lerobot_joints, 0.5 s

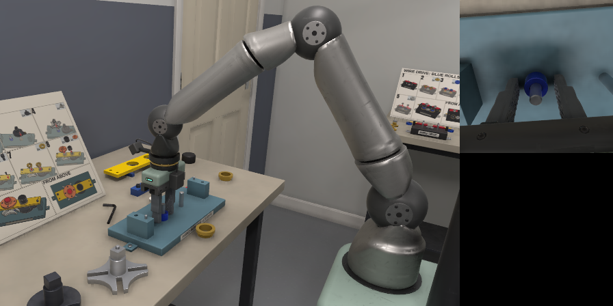R joints -9 28 5 104 -3 48 16, 532 111 896, 0 0 -100, -1 -100 0, 40. Torso joints 464. Camera 52 833 1360, 38 -86 -33, -90 -43 8
{"j1.pos": -9.0, "j2.pos": 28.0, "j3.pos": 4.8, "j4.pos": 104.1, "j5.pos": -3.3, "j6.pos": 47.9, "j7.pos": 15.9, "grip.pos": 37, "t1.pos": 464.0}

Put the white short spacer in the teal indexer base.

{"j1.pos": -8.6, "j2.pos": 24.9, "j3.pos": 5.0, "j4.pos": 101.6, "j5.pos": -2.8, "j6.pos": 53.5, "j7.pos": 15.3, "grip.pos": 37, "t1.pos": 464.0}
